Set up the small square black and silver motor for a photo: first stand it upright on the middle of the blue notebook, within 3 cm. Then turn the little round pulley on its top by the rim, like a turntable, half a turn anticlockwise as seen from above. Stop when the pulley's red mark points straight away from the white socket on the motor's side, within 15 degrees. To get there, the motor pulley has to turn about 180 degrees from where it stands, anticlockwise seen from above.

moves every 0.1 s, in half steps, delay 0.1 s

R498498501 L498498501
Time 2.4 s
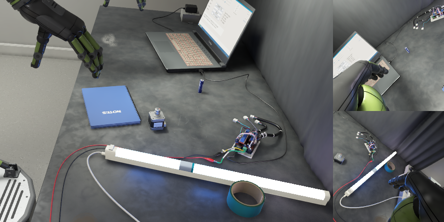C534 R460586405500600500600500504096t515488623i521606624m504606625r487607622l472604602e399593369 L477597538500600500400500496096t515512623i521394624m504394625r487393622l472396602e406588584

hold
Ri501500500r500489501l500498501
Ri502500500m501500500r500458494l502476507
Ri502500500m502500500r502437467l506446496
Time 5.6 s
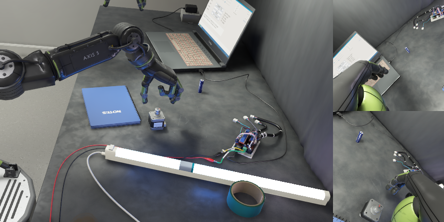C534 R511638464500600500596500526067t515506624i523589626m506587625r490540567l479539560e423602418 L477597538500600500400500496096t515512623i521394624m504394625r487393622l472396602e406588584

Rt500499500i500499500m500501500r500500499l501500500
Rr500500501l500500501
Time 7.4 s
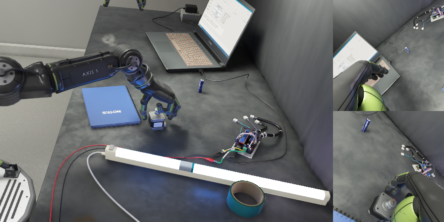C534 R511653464500600500596500528059t515511624i523585626m506585625r490540566l479539559e421607419 L477597538500600500400500496096t515512623i521394624m504394625r487393622l472396602e406588584

Rt500498500i500499500m500499500r500500501l500500501
hold
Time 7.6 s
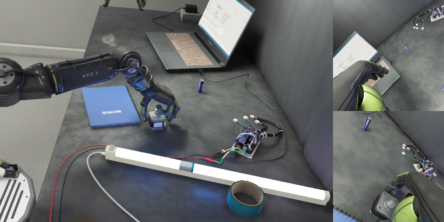C534 R511654464500600500596500528055t515513624i523584626m506583626r490540566l479539559e421608419 L477597538500600500400500496096t515512623i521394624m504394625r487393622l472396602e406588585

Rt500504500i500495500m500494500
Rt500511500i500489500m500488500
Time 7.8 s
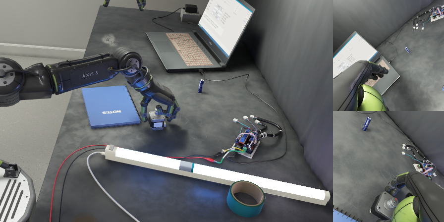C534 R511654464500600500596500528058t515511624i523584626m506583626r490540567l479539560e421608419 L477597538500600500400500496096t515512623i521394624m504394625r487393622l472396602e406588585

Ri500489500m500488500r500500499
Rt500502500i500496500m500499500
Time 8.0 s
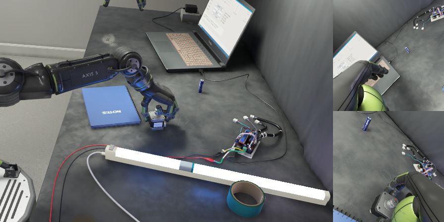C534 R511654464500600500596500528042t515518625i523576626m506575626r490540567l479539560e421608419 L477597538500600500400500496096t515512623i521394624m504394625r487393622l472396602e406588585

Rt500509498i500497499m500497498r500500498l500500499
Rt502523494i499491498m500490496r500500497l501500497
Rt503535488i499484496m499483494r500500497
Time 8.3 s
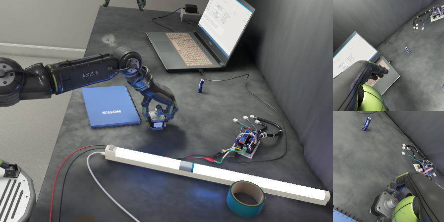C534 R511654464500600500596500528040t515519624i523574626m506574625r490540566l479539560e421608419 L477597538500600500400500496096t515512623i521394624m504394625r487393622l472396602e406588585

R497496499r500500497l501500497
Rt503534488i498481495m499481494r500500497l501500497
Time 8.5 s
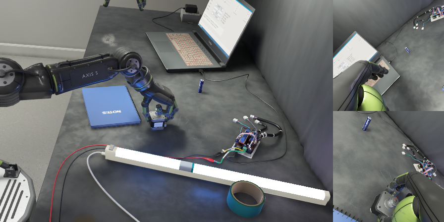C534 R511654464500600500596500528036t515522624i523574625m506573625r490540564l479539558e421608419 L477597538500600500400500496096t515512623i521394624m504394625r487393622l472396602e406588585

Ri498480495r500500497
Rr500500497l500500498
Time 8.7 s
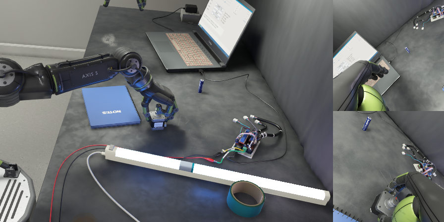C534 R511654464500600500596500528036t515523624i524574625m506573625r490540562l479539556e421608419 L477597538500600500400500496096t515512623i521394624m504394625r487393622l472396602e406588585

Ri498481495r500500497l500500498
Rt503533489i498483496m500483494l500500498
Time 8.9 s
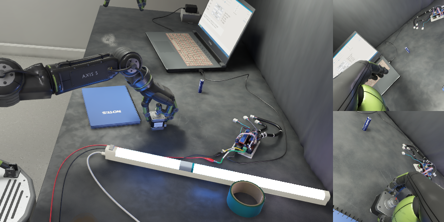C534 R511654464500600500596500528036t515522624i523573625m506573625r490540560l479539555e421608419 L477597538500600500400500496096t515512623i521394624m504394625r487393622l472396602e406588585

R496494499500502500500t502531490i499484496m500484495r500501498l500501498
R492476502500504500500t502530491
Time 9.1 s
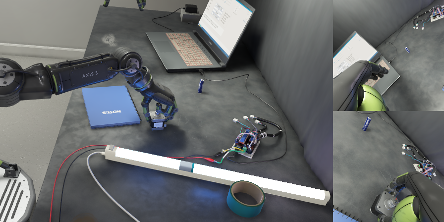C534 R511654464500600500596500528036t515522624i523573625m506573625r491540558l479539553e421608419 L477597538500600500400500496096t515512623i521394624m504394625r487393622l472396602e406588585

R485456507500510500500t502529491i499485496m500485495l500501499
R473448515502520499500t502528492r499501499l500501499
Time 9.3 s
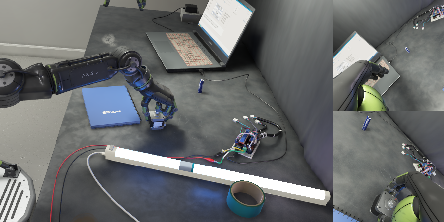C534 R510653464500600499596500526036t515522624i524573625m506573625r491540558l479540552e421608418 L477597538500600500400500496096t515512623i521394624m504394625r487393622l472396602e406588585

R462450520500530500500t502527492i498486497
R453456523500534500500m499486495r499501499l500501499
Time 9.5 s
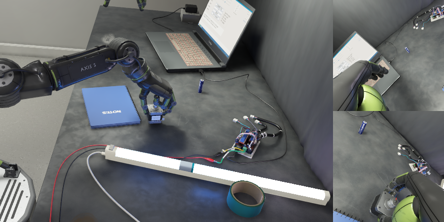C534 R508647465500600500598500520036t515521624i524573625m507573625r490541557l479541552e421607417 L477597538500600500400500496096t515512623i521394624m504394625r487393622l472396602e406588585

R448462527500534500500t502527492r500502499
R441472527500534500500
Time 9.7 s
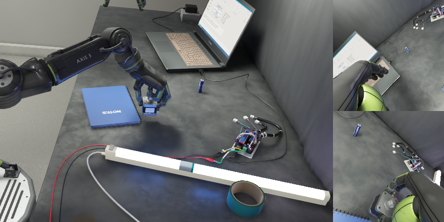C534 R503643468500600500600500507036t515521624i523573625m507573625r490541557l478541551e420608417 L477597538500600500400500496096t515512623i521394624m504394625r487393622l472396602e406588585

R440480529501536502500
R437488533501536502500
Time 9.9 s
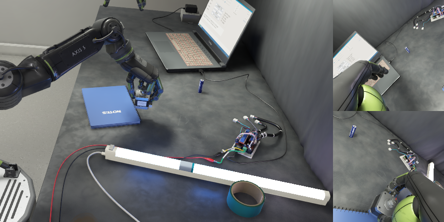C534 R497640471501600500600499495036t515521624i523573625m506573625r490543556l478542551e420609417 L477597538500600500400500496096t515512623i521394624m504394625r487393622l472396602e406588585

R436492535499534503500e500508534
R438500535498534501500e499508538
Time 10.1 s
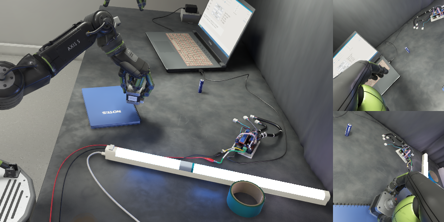C534 R491639474500600501598500481036t515521624i523573625m506573625r490543556l478542551e420611420 L477597538500600500400500496096t515512623i521394624m504394625r487393622l472396602e406588585

R442504535498534501500e497512543
R445514532501532502500e493516544
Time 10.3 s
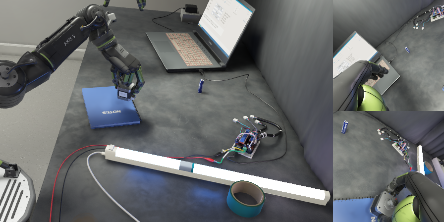C534 R484639478501600500595500469036t515521624i523573625m506573625r490543556l478542551e419612423 L477597538500600500400500496096t515512623i521394624m504394625r487393622l472396602e406588584

R453520525501530502500
R469524516498522501500
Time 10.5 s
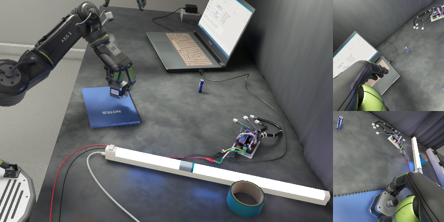C534 R478641482500600500590500457036t515521624i523573625m506573625r490543556l478542551e419614428 L477597538500600500400500496096t515512623i521394624m504394625r487393622l472396602e406588584

R482524508498512501500
R490512501501506502500
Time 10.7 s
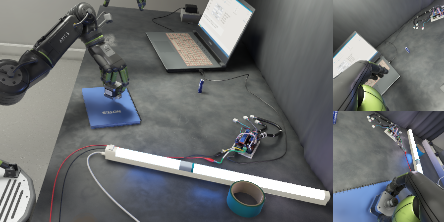C534 R475644484500600500586500449036t515521624i523573625m506573625r490543556l478542551e418615431 L477597538500600500400500496096t515512623i521394624m504394625r487393622l472396602e406588584

R495502497
hold
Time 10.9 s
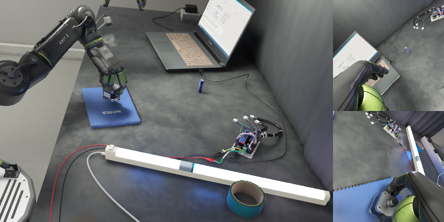C534 R474646484500600500585500447036t515521624i523573625m506573625r490543556l478542551e417617432 L477597538500600500400500496096t515512623i521394624m504394625r487393622l472396602e406588584

hold
R496506495
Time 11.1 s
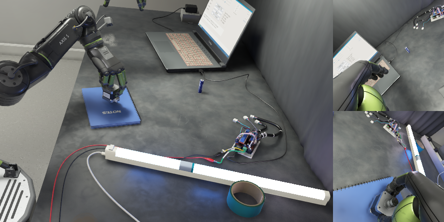C534 R474646484499600500585501447036t515521624i523573625m506573625r490543556l478542551e417617432 L477597538500600500400500496096t515512623i521394624m504394625r487393622l472396602e406588584

R493514492
R493516492
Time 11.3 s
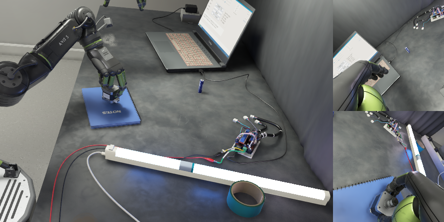C534 R473647484499600500585501447036t515521624i523573625m506573625r490543556l478542551e417617432 L477597538500600500400500496096t515512623i521394624m504394625r487393622l472396602e406588584

R494512495
R495510497
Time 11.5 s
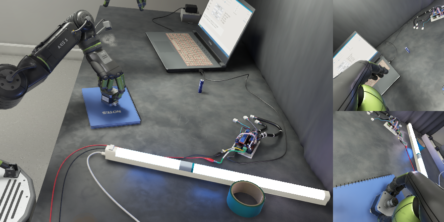C534 R473649483499600500585501447036t515521624i523573625m506573625r490543556l478542551e416618431 L477597538500600500400500496096t515512623i521394624m504394625r487393622l472396602e406588584

R497508497t502521495i499489498m500489497
R499504498t500507499i500496499m500496499
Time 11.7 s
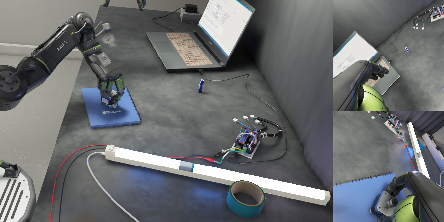C534 R473651483499600500585501447036t515521624i523573625m506573625r490543556l478542551e415619431 L477597538500600500400500496096t515512623i521394624m504394625r487393622l472396602e406588584

Rt500499500i500501500m500501500
R497500499t500497500i500504500m500503500
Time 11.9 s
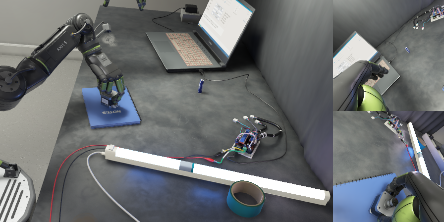C534 R473651483499600500585500447038t515520624i523573625m506573625r490543556l478542551e415619431 L477597538500600500400500496096t515512623i521394624m504394625r487393622l472396602e406588584

Rt500496500i500505500m500505500
Rt500488500i500513500m500513500r500498504l500500503
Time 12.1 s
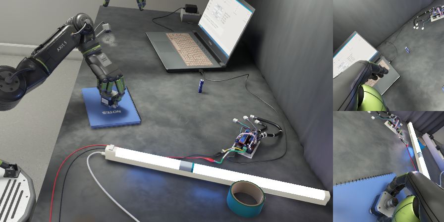C534 R473651483499600500585501447042t515518624i523575625m506575625r490543556l478542551e415619431 L477597538500600500400500496096t515512623i521394624m504394625r487393622l472396602e406588584

Rt500490500i500508500m500510500r500499504l500499503
Rt500494500m500506500r500498507l501498506
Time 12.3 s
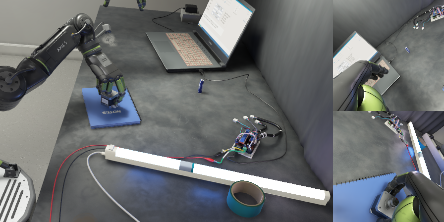C534 R473651483499600500585501447055t515512625i523583626m506582625r490542558l478541552e415620431 L477597538500600500400500496096t515512623i521394624m504394625r487393622l472396602e406588584

Rl500499503
Rm500499500r500500503l500500503
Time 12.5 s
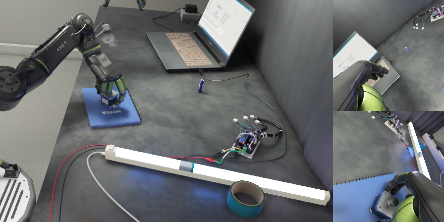C534 R473651483499600500585501447061t515509624i523584625m506585625r490541562l478540556e415620431 L477597538500600500400500496096t515512623i521394624m504394625r487393622l472396602e406588584

Rr500500502l500500502
Rr500500502
hold
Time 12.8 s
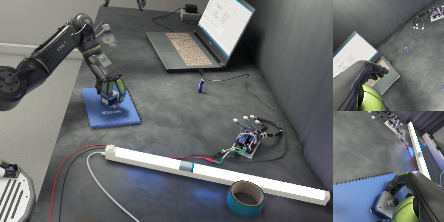C534 R473651483499600500585501447060t515509624i523584625m506584625r490541564l478540558e415620431 L477597538500600500400500496096t515512623i521394624m504394625r487393622l472396602e406588584

Rr500500502l501500501
hold
R499494498
R497482499499510498500l500499501
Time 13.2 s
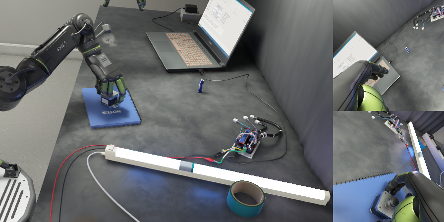C534 R473651483499600500585501447060t515509624i523584625m506584625r490541566l479540559e415620431 L477597538500600500400500496096t515512623i521394624m504394625r487393622l472396602e406588584

R496468501499522498500t500505500i500495500m500495500
R495462504501528497500e515472527
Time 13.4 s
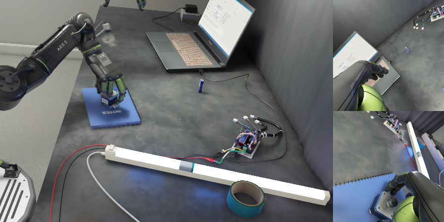C534 R473650483500600500583500444060t515509624i523584625m506584625r490541566l479539559e415619431 L477597538500600500400500496096t515512623i521394624m504394625r487393622l472396602e406588584

R495466504502530499500i500495500m500495500e530440509
R496480499500534500500t500504500i500496500m500496500e537420503
